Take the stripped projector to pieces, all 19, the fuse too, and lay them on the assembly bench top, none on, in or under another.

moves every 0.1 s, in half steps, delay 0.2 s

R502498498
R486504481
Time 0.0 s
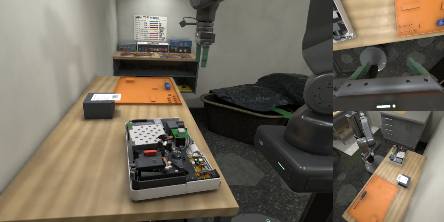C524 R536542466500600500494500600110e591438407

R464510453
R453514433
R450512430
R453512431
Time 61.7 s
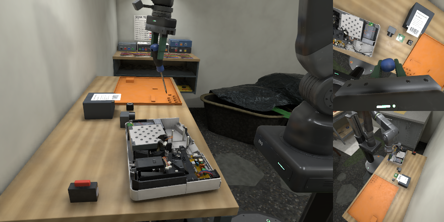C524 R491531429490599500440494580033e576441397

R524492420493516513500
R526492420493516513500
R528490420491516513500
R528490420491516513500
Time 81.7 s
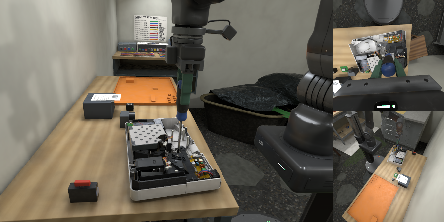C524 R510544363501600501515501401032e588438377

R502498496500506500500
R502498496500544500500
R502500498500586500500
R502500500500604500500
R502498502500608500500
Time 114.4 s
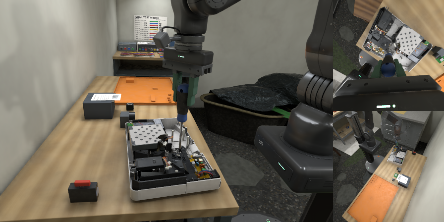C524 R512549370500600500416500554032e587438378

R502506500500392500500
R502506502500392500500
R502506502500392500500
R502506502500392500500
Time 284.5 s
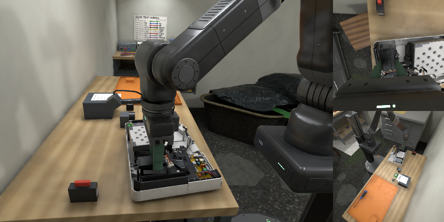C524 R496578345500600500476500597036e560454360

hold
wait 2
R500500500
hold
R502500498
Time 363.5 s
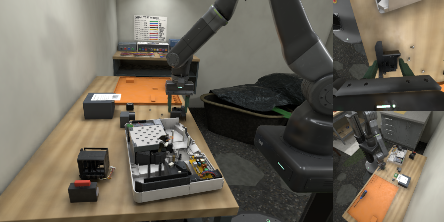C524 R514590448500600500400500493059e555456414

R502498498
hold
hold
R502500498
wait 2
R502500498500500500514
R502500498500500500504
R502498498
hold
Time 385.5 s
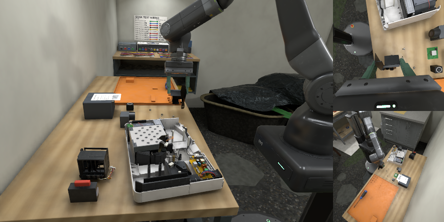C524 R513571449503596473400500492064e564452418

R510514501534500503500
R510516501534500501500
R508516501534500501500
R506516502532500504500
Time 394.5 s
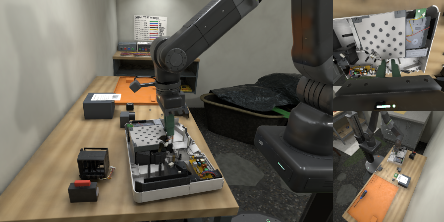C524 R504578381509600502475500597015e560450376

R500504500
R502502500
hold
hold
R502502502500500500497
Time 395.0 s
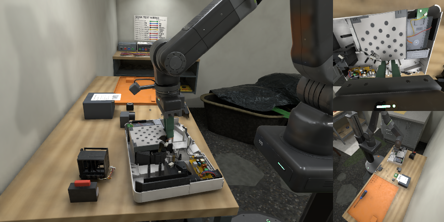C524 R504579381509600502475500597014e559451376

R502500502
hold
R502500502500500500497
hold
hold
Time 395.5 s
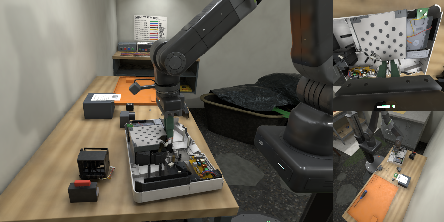C524 R504579381509600502475500597008e559451376

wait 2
R502498500500500500497
R502494500
R502490500
R502486500
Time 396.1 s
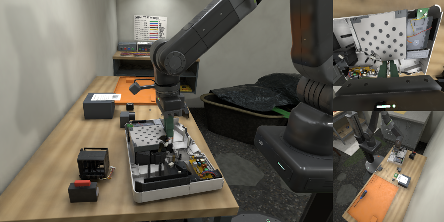C524 R504579381509600502475501597008e559451376

R502480500
R502474500500500502500
R502480500
R504484502
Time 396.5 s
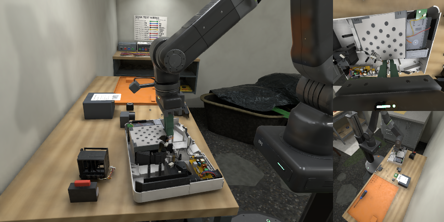C524 R504577381509600502475500597008e561450377

R504488502
hold
hold
hold
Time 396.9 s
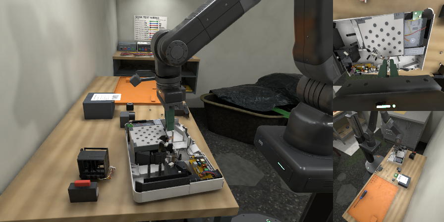C524 R504574381508600502475500597008e563448377

R505498518
R507494536
R508490552
R507488562500500498500
R504490572501502492500
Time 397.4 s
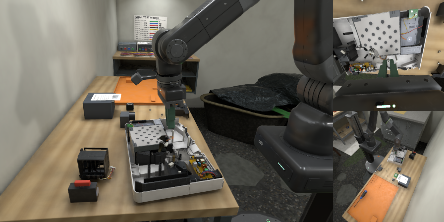C524 R505573385508600502475500597008e564448379

R502496580503504488500
R499504584505506484500
R495506585505508482500
R492506583502508480500
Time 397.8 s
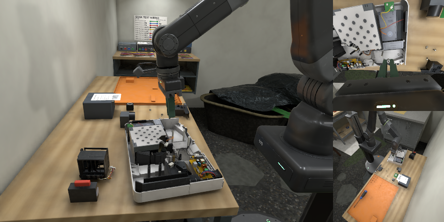C524 R506572400514599502476501597008e562448386

R494506583502506480500
R492506581504506480500
R492504581505506482500
R492504581505506482500
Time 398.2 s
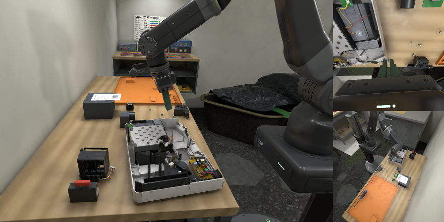C524 R504573419528596503482502598008e552455395

R494504581504508480500
R494510579504508480500
R492516577505506482500
R492524575505506482500
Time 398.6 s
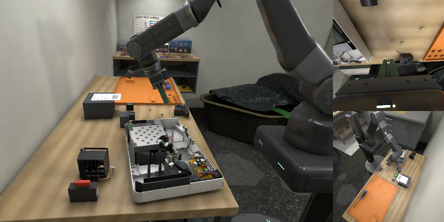C524 R502574437543590504488502599008e543464404

R494532573503506482500
R493538563503504488500
R494542549
R496540528
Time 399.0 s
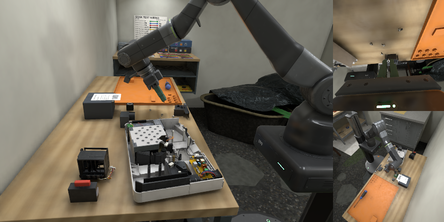C524 R499580454556583503493501600008e533478415

R497538514
R498530504
R500522500
R502512498
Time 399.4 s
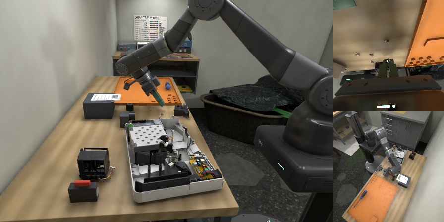C524 R498589461557582504494500600008e529488420

hold
hold
hold
hold
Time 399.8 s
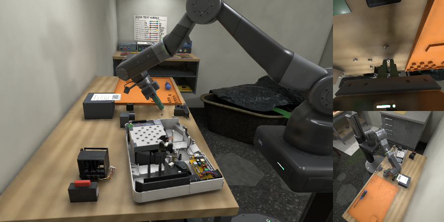C524 R498592461557582504493500600008e527490420

hold
R500496496
hold
R502498498
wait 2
R502500498
R500502498
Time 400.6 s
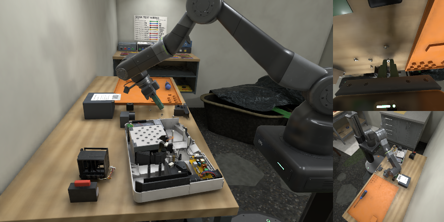C524 R497592461557582504493500600008e528489420

hold
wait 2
R502498500500500500505
hold
hold
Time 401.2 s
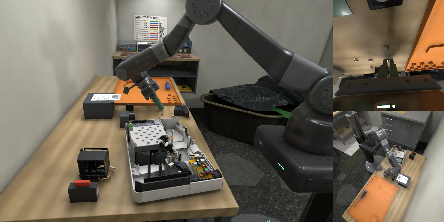C524 R497593461557582504493500600008e527490420

hold
hold
hold
R500482498
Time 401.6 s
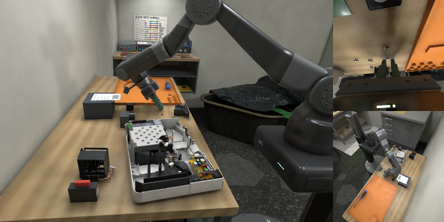C524 R497593461557582504493500600013e527490420

R498464496
R497450490498494502500
R495448482496488502505
R494458472494480504500
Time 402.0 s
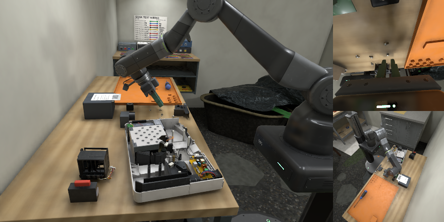C524 R497588461557582504493500600013e528488420

R493470464490472507515
R495476460489470507500
R495478460490470507525
R495478460490468507500
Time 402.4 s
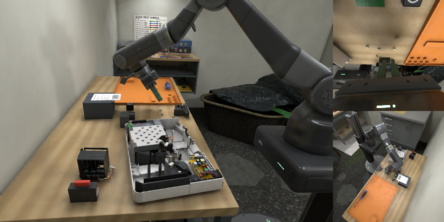C524 R495580455553585508476505597019e532480414

R495478458489468509510
R493476458489468509500
R493476458490468507509
R493478456490470507500
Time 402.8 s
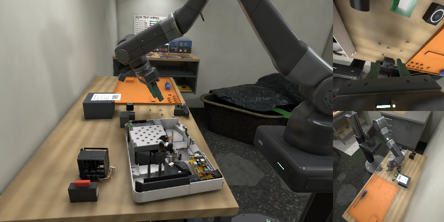C524 R494576447546588513456510589048e536472408

R493478456489470507510
R495480456489468509500
R494486452491468509510
R496488452490470507500
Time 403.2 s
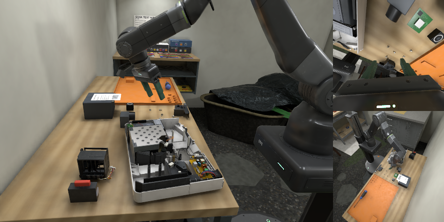C524 R491571437537592516433514572067e541466401

R494490452489470507510
R494494452489468509500
R496498450489468509510
R498500450490470507500
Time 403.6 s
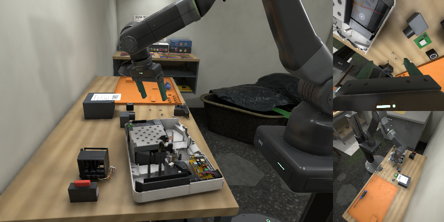C524 R490569428529594516418515556087e546460395

R496502452490470507510
R496502450489468507500
R494502448489468507503
R496500450489470509500
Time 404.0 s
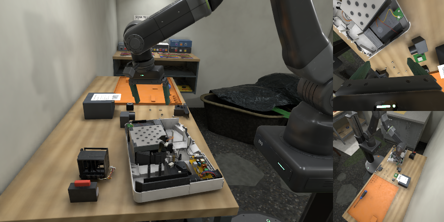C524 R489569416518597515406513530107e550457390

R498500452489470509500
R500500452489468507500
R498500450490468507500
R498500450489470509500
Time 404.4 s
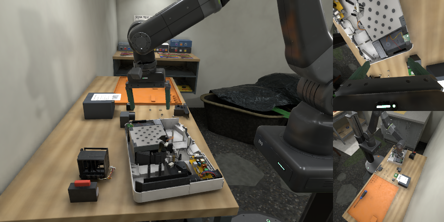C524 R488570405510599510401509506110e553454386

R498502452489470509500
R500500452490470507500
R500500452490472507500
R500508454492484505500
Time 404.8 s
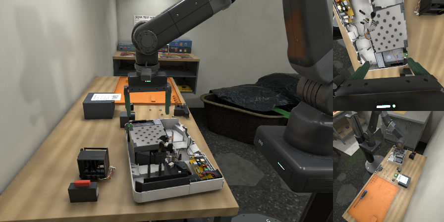C524 R487570394503600503402503482110e556452383

R503518458
R501522466
R502518476500500500500
R503510490
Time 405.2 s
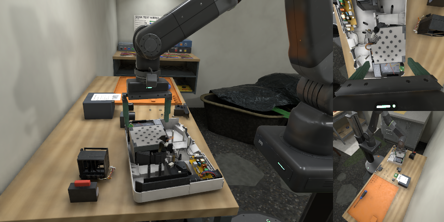C524 R487573384500600500404500472110e556452379

R502502498
hold
hold
hold
hold
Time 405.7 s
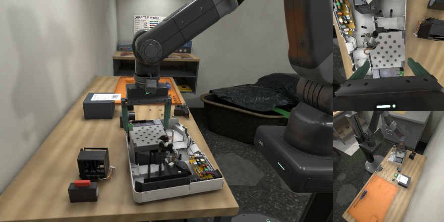C524 R487575382500600500404500472110e555453378

R502500502
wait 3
R500504500
R500508500
R502508500
R504508500
R502506500
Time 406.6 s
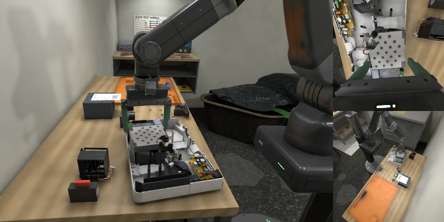C524 R487576382500600500404500472110e554454378

R502504500
R502502500
hold
hold
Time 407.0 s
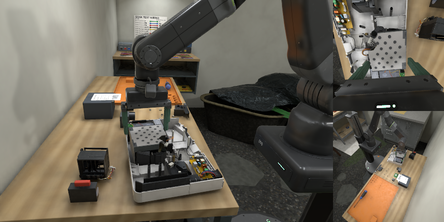C524 R487578382500600500404500472110e553454377

R502502500
R502506502
R502510502
R502510502
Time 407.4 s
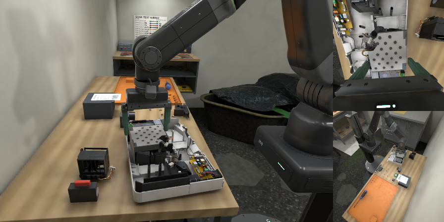C524 R487578382500600500404500472110e553455377

hold
hold
hold
R502498500500500500460
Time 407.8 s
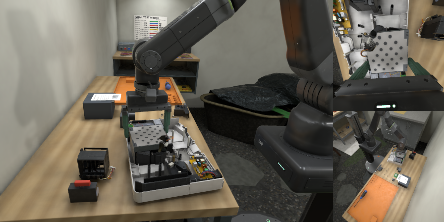C524 R487580382500600500404500472110e552455377

R502498500500500500460
R502498500500500500460
hold
R502500500500500500460
R502500500500500500490
R502500500500500500490
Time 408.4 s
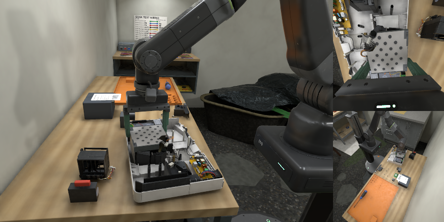C524 R487580382500600500404500472100e552455377

R502500500500500500490
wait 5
R502498500
R502494500
R502492500
R502490502
hold
hold
R500498500
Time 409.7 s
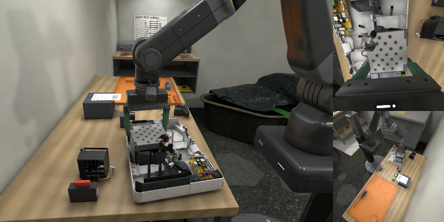C524 R487579382500600500404500472100e553455377

hold
hold
R502494500
R502490502
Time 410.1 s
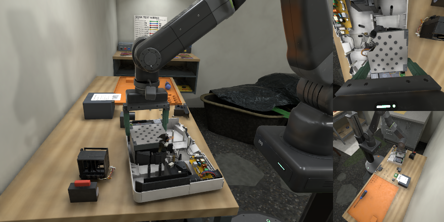C524 R487579382500600500404500472100e553455377

R502488502
R502486502
R502486500
R502486500
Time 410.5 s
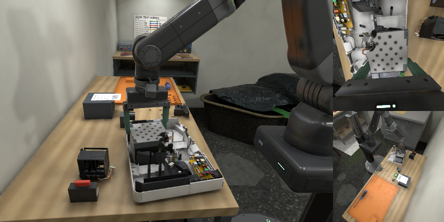C524 R487578382500600500404500472100e553454378

R504488500
R504490500
R504494500
hold
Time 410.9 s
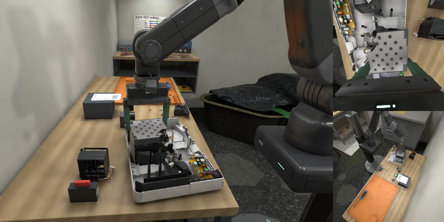C524 R487575382500600500404500472100e555453378

hold
R502492502
R502484502
R500480502
R500480500
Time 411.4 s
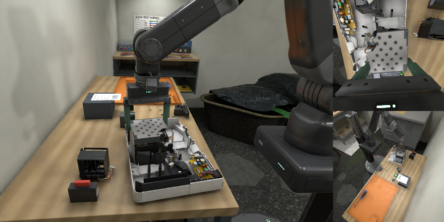C524 R487574382500600500404500472100e556453378

R500480500
R502480500
R502482500
R502484500
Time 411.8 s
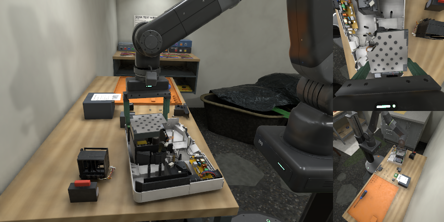C524 R487570382500600500404500472100e558451378

hold
hold
hold
R486492503
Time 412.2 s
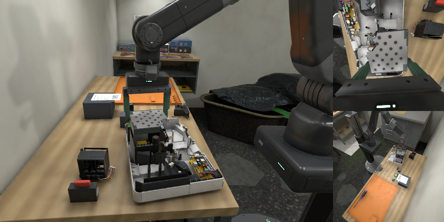C524 R487567382500600500404500472100e559450379

R472488506500504500500
R469490510500518500500
R469494512500528500500
R471496512500532500500
